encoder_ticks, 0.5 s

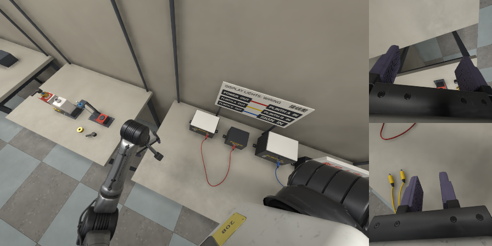R joints -45 37 -81 88 -90 -102 -39, -165 -258 918, 82 -28 -50, -32 -95 0, 31. L joints 39 7 -53 100 39 -115 63, 449 -4 1094, 0 0 -100, 0 100 0, 94. Torso joints 571. Base. Camera 209 -37 1699, 35 -26 -90, -60 -80 0
1532,2474,1131,3047,1019,890,1607,31,2494,2133,1443,3183,2488,738,2761,94,571,0,0,2048

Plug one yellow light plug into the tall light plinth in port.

1576,2408,1095,3001,957,958,1500,31,2494,2133,1443,3183,2488,738,2761,94,571,0,0,2048
